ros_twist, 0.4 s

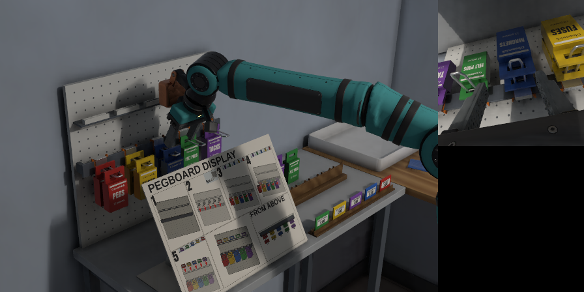R 774 327 1094, 49 7 -87, -16 99 -1, 63. Camera -416 1041 1672, 75 -53 -40, -57 -82 0

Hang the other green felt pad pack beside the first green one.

twist: {linear: {x: -0.013, y: -0.227, z: -0.021}, angular: {x: 0.00, y: 0.00, z: 0.02}}
gripper: {position: 0.063}
